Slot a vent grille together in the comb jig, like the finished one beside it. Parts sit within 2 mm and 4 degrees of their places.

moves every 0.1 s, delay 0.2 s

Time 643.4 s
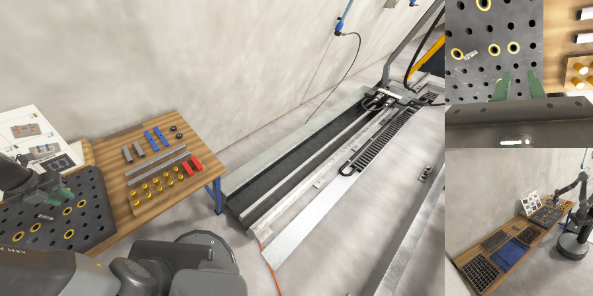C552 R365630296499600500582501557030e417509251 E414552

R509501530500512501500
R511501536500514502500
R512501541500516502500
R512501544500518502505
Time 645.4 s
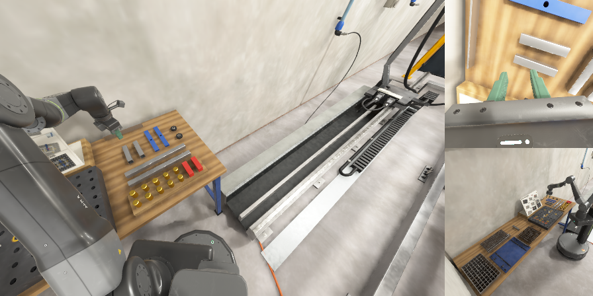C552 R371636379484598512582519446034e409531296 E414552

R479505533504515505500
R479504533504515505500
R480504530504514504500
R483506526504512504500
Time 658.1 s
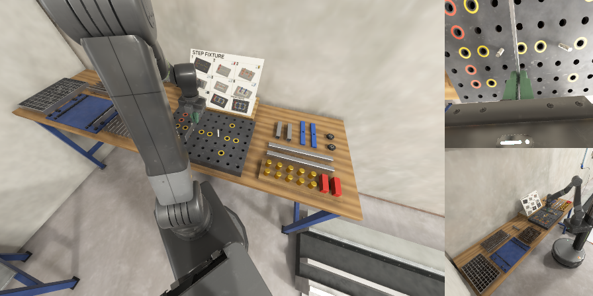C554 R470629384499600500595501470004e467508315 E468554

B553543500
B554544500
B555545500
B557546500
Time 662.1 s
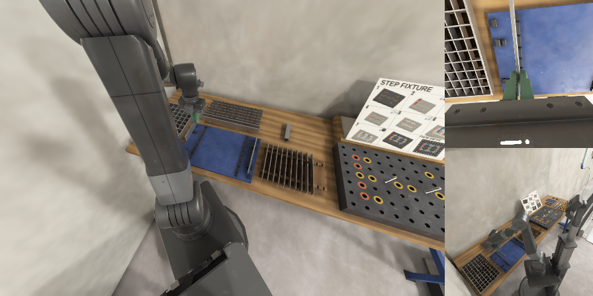C554 R470629384499600500595501470004e467508315 E468554

R495506498
R491512497
R486518497
R482525497
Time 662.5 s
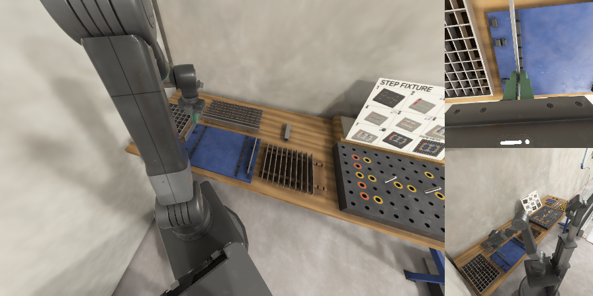C554 R469630384499600500595501470004e467509315 E468554

R480528496
R481528496
R483525496500500500500
R488520497
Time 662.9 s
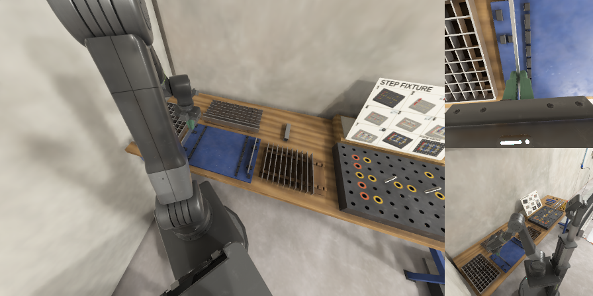C554 R463640382500600500595500470004e463511322 E468554

R492516498
R496513499500501500500
R498512499
R500510499
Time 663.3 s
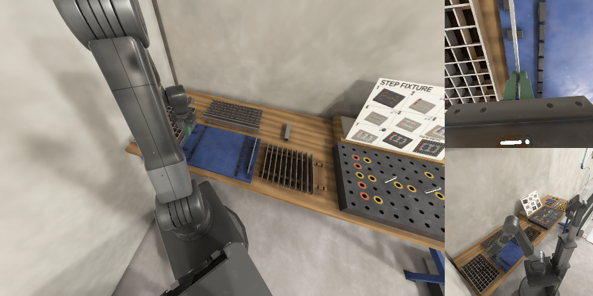C554 R457650382500600499595500470004e458515329 E468554

R500508499
hold
hold
hold
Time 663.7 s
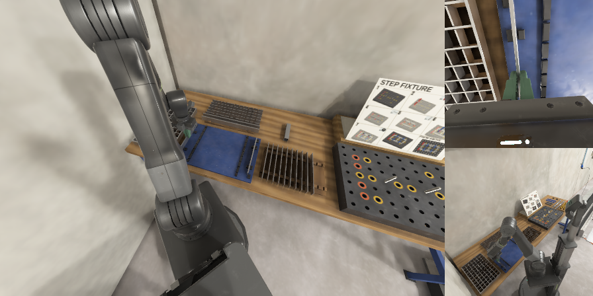C554 R457654382500600500595500469004e456517332 E468554

R501500499
R501501499
R501502499
R501502499
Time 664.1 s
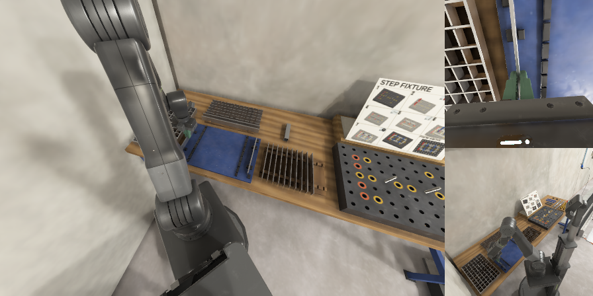C554 R457655382500600499595500469004e456518333 E468554

R501503499
R500503498
R500503498
R500503499
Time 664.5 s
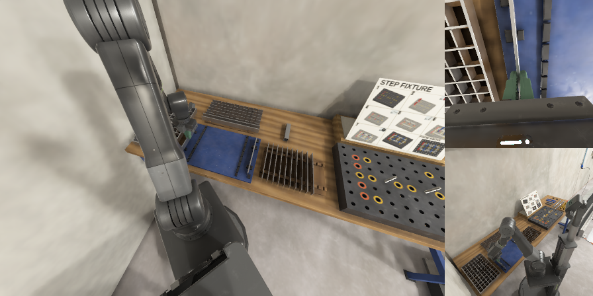C554 R457657382500600499595500469004e456518334 E468554

R500503499
R500503499
hold
hold
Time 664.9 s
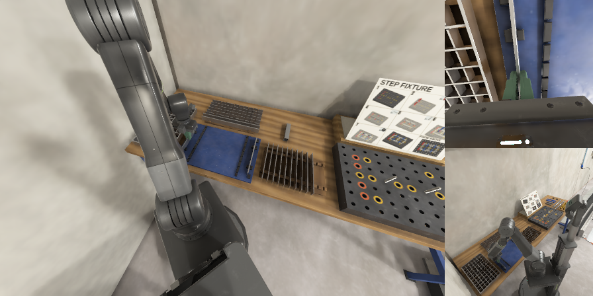C554 R457658381500600499595500469004e456519335 E468554

R500500499500500500500
hold
R500501499500499500515
R500501499500500500512
R500501499500500500500
hold
R500499499
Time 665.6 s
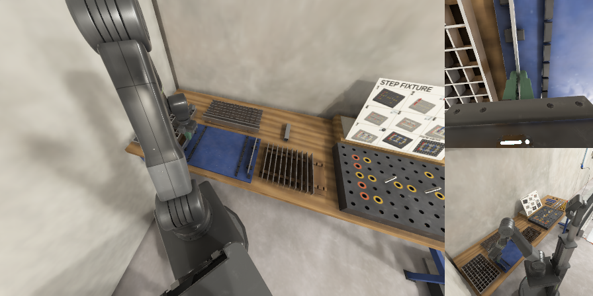C554 R457658381500600500595500469014e455519335 E468554

R500495499
R500491500
R500485500
R501480501500501500500
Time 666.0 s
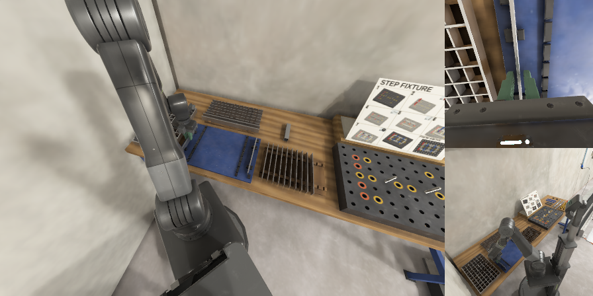C554 R457658381500600500595500469016e455519335 E468554

R506479504500503500500
R511482508500506500500
R516489514500510500500
R520495519500514500500
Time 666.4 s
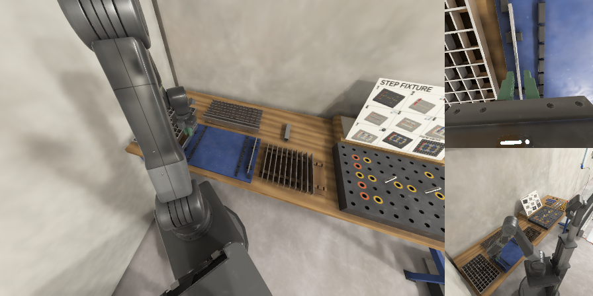C554 R458650383500600500594500466016e458516330 E468554

R524498523500516500500
R527499525500517500500
R527499526500518500500
R527499525500518499500
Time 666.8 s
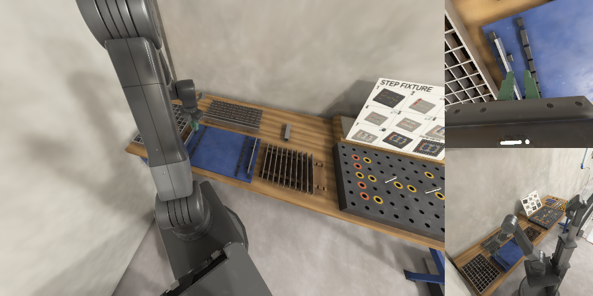C554 R467648392500600499585500448016e462517333 E468554

R528499525501518499500
R528499525501518500500
R527498525501517500500
R527498525500517500500
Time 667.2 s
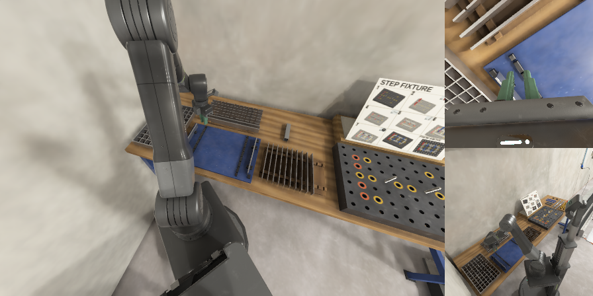C554 R479648403500600500568500427016e468521340 E468554

R527498526500518500500
R527499526500518499500
R527499525500518499500
R527499524501518500500
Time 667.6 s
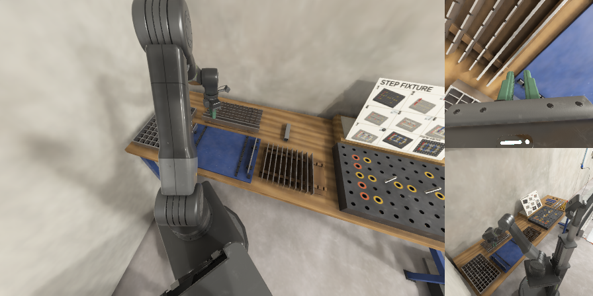C554 R491647415499600499546500411016e474526347 E468554

R527499524501517500500
R526499525500517500500
R526499525500518500500
R527498525501518500500
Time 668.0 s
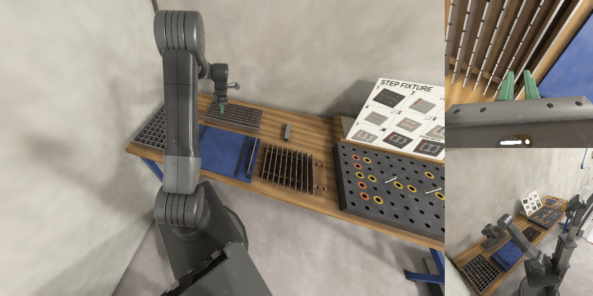C554 R502647426499600500522500402016e479532354 E468554

R526498525501518499500
R526499525500517499500
R524499524500516500500
R523499522501515500500
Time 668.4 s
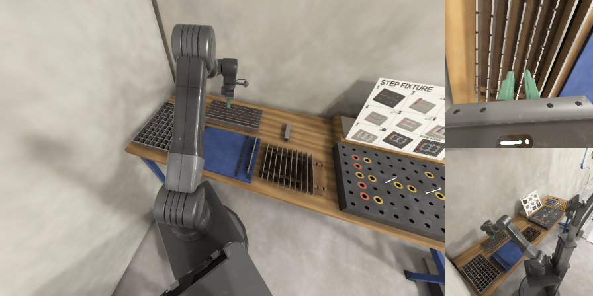C554 R514647437500600500495500400016e485540361 E468554

R519501519501513500500
R516504516500510500500
R512507514500506500500
R508509512501503500500
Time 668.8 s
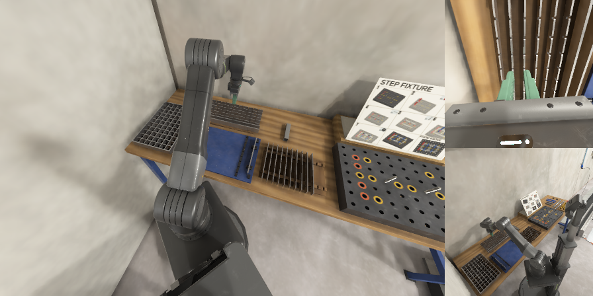C554 R523647447499600500474500403016e490549368 E468554

R505510511501502499500
R504511510
R502510507500500500500
R501507504
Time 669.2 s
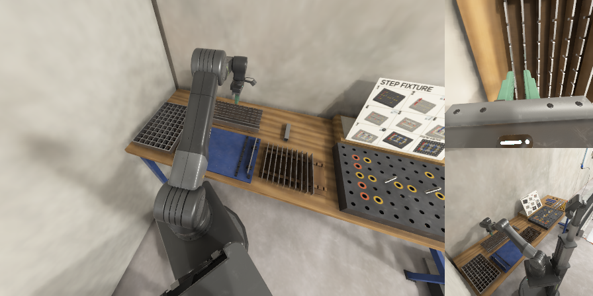C554 R526652452500600500469500405016e493557372 E468554

R501502502
hold
hold
hold
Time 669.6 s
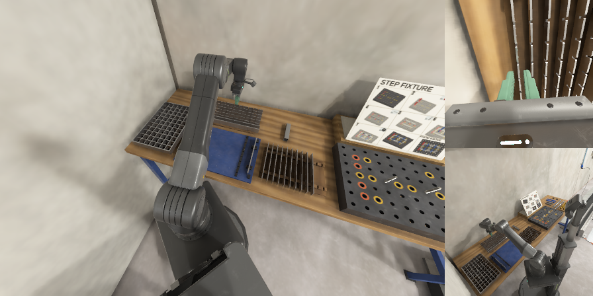C554 R527655454499600500469500405016e494562375 E468554

hold
hold
R499498498
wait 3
R500502499
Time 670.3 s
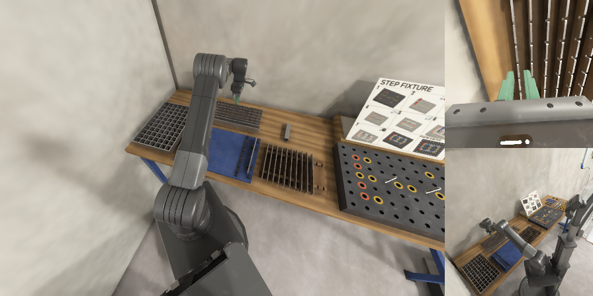C554 R527654454499600500469500405016e494562375 E468554

R500504499
R500507499
R500509499
R500510498
R500510498
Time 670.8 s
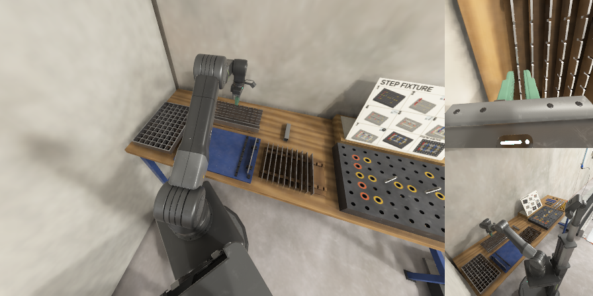C554 R527656454499600500469500405016e494563375 E468554

R501508499
R500505499
R500502499
hold
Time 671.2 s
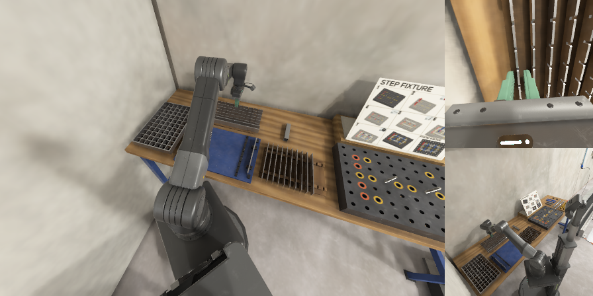C554 R527661454499600500469500405016e494565376 E468554

R500499499500500500493
hold
hold
hold
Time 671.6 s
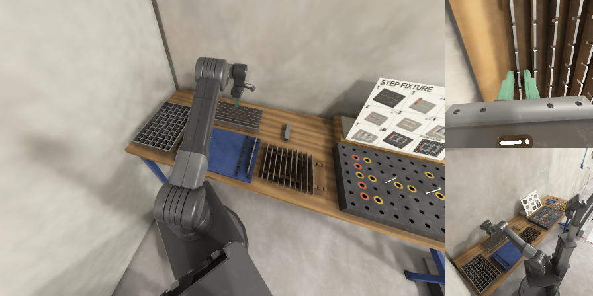C554 R527662455499600500469500405016e494565376 E468554

hold
hold
R500498499501500500492
hold
hold
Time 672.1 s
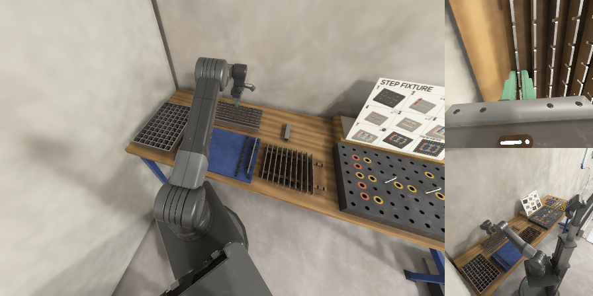C554 R527662455499600500469499405009e494566376 E468554

hold
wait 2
R499495499
R499491499
R500484499
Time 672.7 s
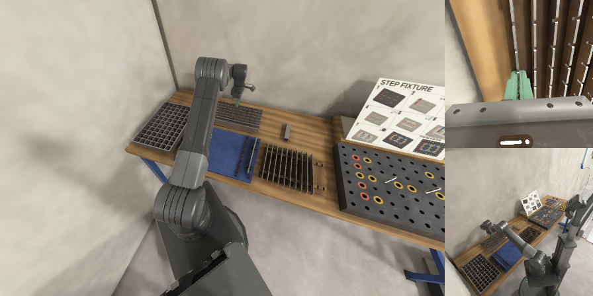C554 R527662455499600500469500405003e494565376 E468554

R500479498
R500475498
R499475495
R496481487
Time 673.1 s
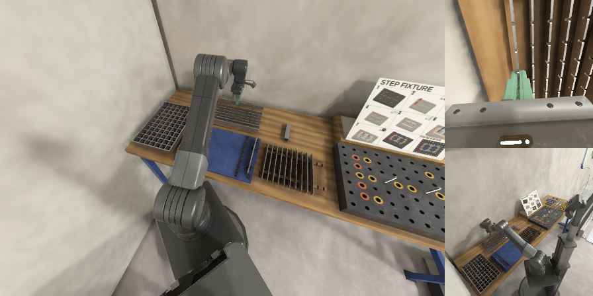C554 R527655454499600501469500405003e494562375 E468554

R493487478
R489492468
R486496460
R484499455
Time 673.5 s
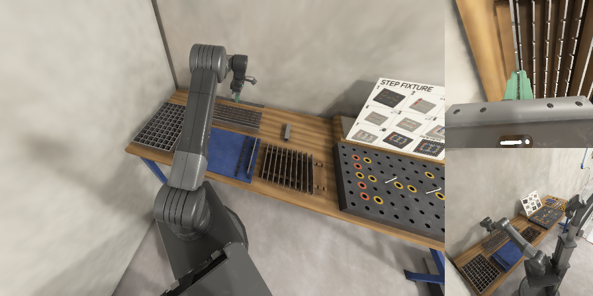C554 R525648448499600501469500405003e493554370 E468554

R484500454
R485499454500500501500
R485499454
R485499454
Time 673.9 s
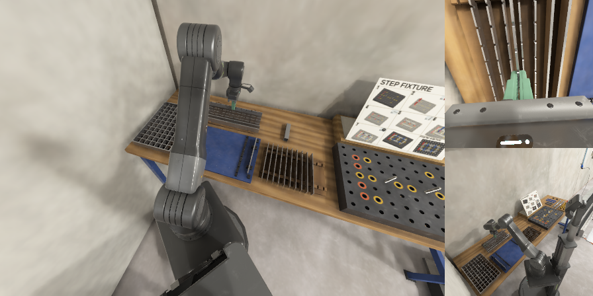C554 R519648430499600501469501405003e489539360 E468554

R484499454
R484499454
R485500455500500501500
R486500458
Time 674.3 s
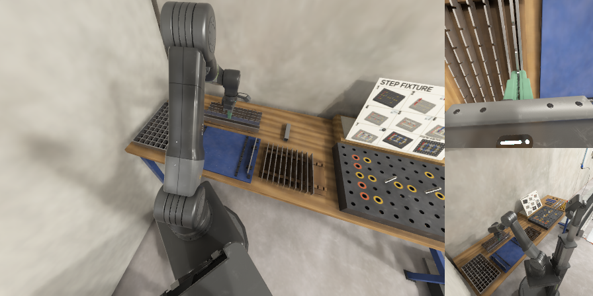C554 R513648410499600501469501405003e486528349 E468554

R487500463
R489500471
R492501477
R495503484
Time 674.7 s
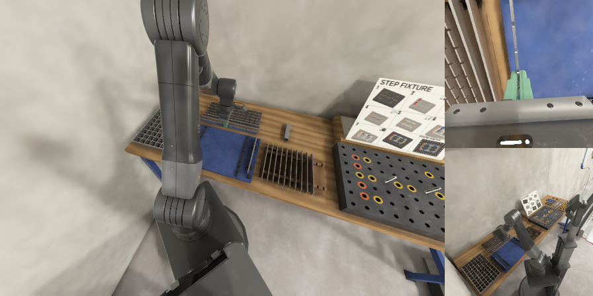C554 R507649394498600501469501405003e483520339 E468554

R496504488
R497504492
R498503494
R499501496
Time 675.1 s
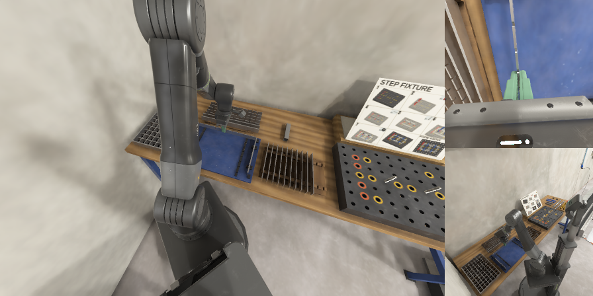C554 R505650388498600501469500405003e482518336 E468554

R499500498
hold
hold
hold
hold
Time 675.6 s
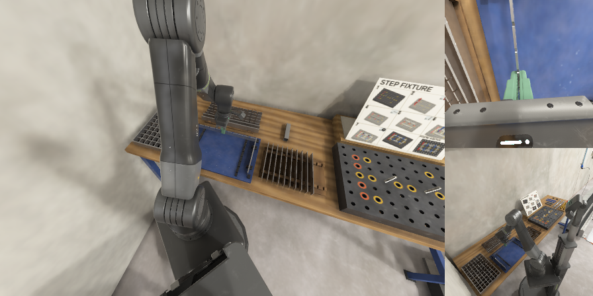C554 R505651387498600501469500405003e482518336 E468554

R499500499500500501500
R499502499
R500503500
R501503500
R501502499
R501502498
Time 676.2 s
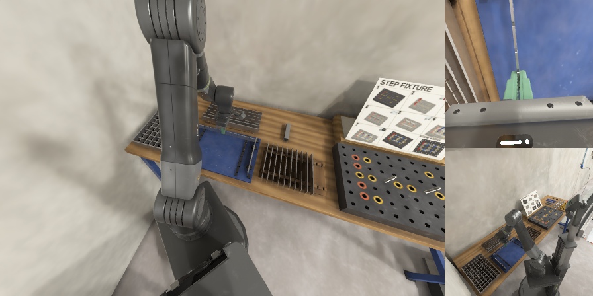C554 R505652387497600501469500405003e482519337 E468554

R501502498
R500503499499500499500
R499504499
R499504499500500499500
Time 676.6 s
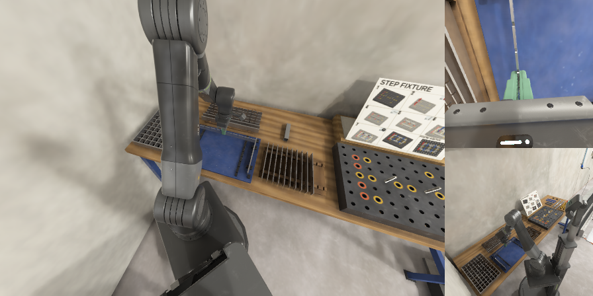C554 R505653387497600501469500405003e483519338 E468554

R499505499500500499500
R499506499
R499506499
R500505499
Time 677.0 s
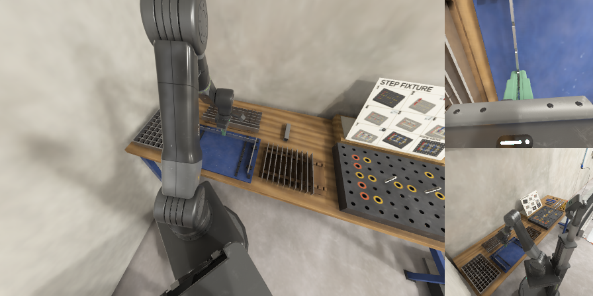C554 R505656387498600500469499405003e483521340 E468554

R500504499
R499504499
R499504499
R499504499
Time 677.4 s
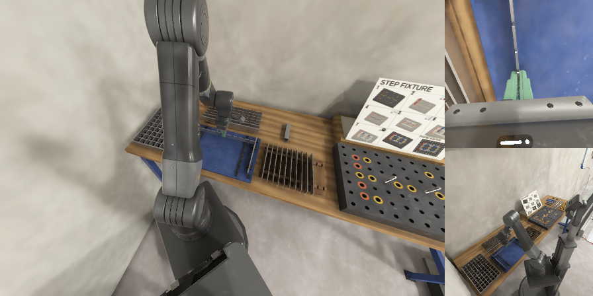C554 R505658387498600500469499405003e483522342 E468554

R500503499
R500503499
hold
hold
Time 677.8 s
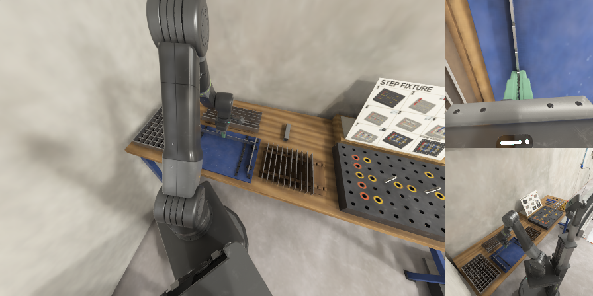C554 R505660387499600500469499405003e483523343 E468554

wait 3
R499500500
hold
R499500500501500500500
hold
hold
R499500500500500500515
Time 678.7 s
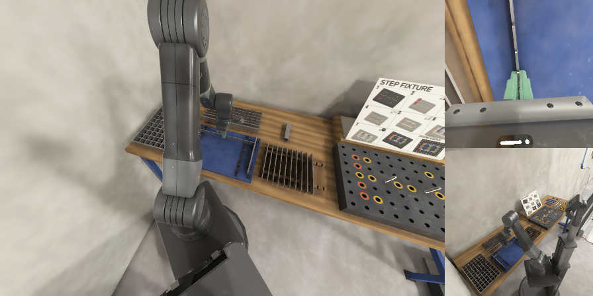C554 R505661387499600500469499405003e483524344 E468554

R499500500500500500514
hold
hold
hold
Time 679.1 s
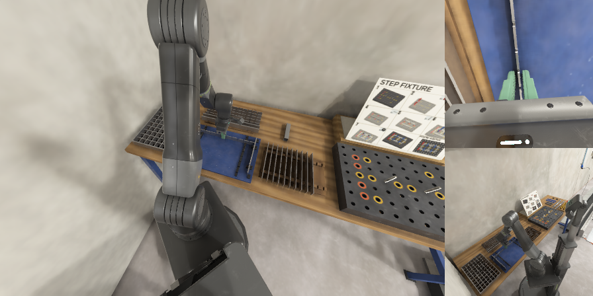C554 R505661387499600500469499405018e483524344 E468554

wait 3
R500496499
R499491498
R499484498
R500480500
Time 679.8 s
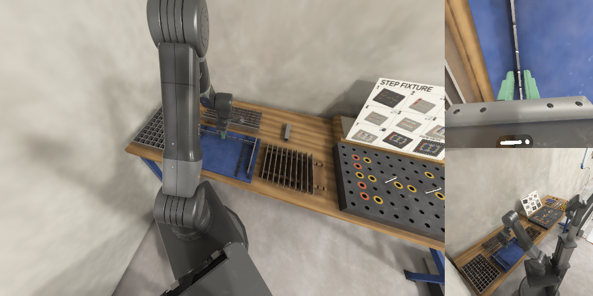C554 R505660387499600500469500405017e483523343 E468554

R502479507
R504482514
R508489524
R512497533
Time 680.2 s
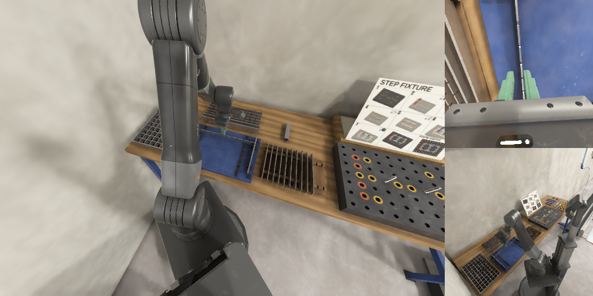C554 R506652389499600500469500405017e482520339 E468554

R514500540
R514500544
R514499545
R514499545
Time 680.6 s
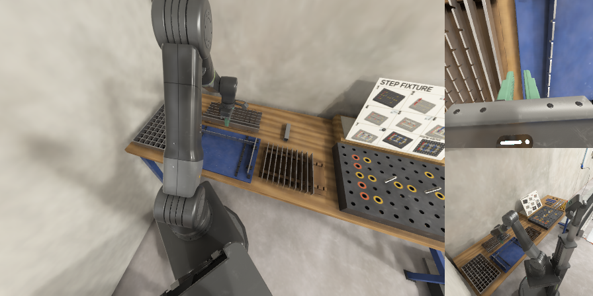C554 R511651404499600499469499405017e484524344 E468554

R515499545
R515499545501500499500
R515499544
R515499543
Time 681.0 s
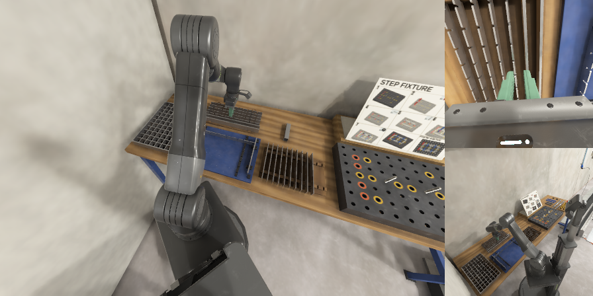C554 R517651424499600499469499405017e488534355 E468554

R514499539
R511500533
R507504524
R505509516
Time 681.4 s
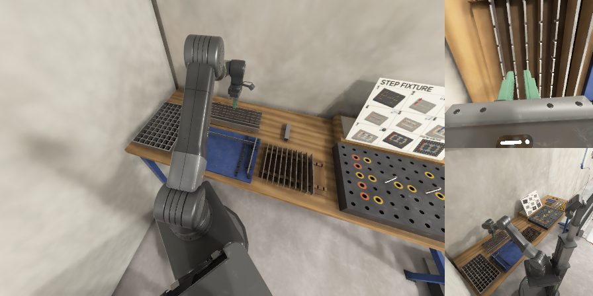C554 R523651442500600500469499405017e491547366 E468554

R502514507
R500516502
R499515499
R499513499
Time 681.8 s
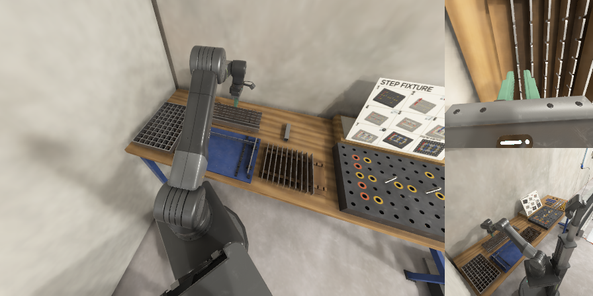C554 R525656448500600500469500405017e492555371 E468554

R500510499
R500508499
hold
hold
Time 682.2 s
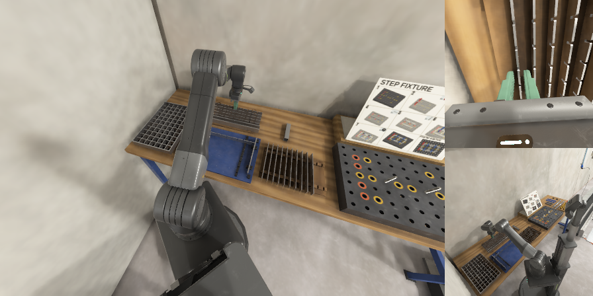C554 R525661448500600500469500405017e493558373 E468554

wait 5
R500498498500500500493
hold
hold
hold
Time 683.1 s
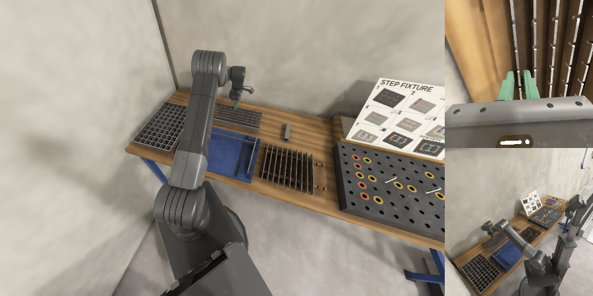C554 R525662448500600500469500405017e493559373 E468554

hold
hold
R499499499500500500491
hold
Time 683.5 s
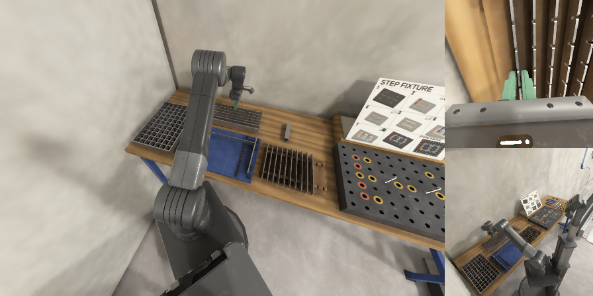C554 R525662448500600500469500405009e493559373 E468554

hold
R500499499
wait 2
R500496499
R500491499
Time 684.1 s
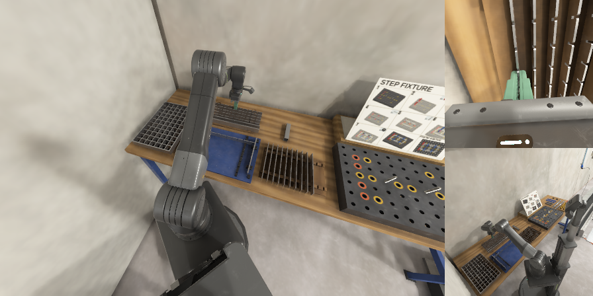C554 R525662448500600500469500405003e493559373 E468554

R500484499
R500479498
R500475497
R499475495
